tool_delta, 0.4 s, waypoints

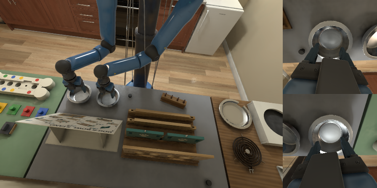R -359 751 460, 0 100 0, -100 0 -7, 68. L -165 751 441, 1 100 0, -94 0 34, 68. Base. Camera 833, 7 86 51, 100 -8 0

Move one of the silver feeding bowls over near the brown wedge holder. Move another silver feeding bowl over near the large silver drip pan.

R502502509500500499500 L501500509499500500500 B500500500
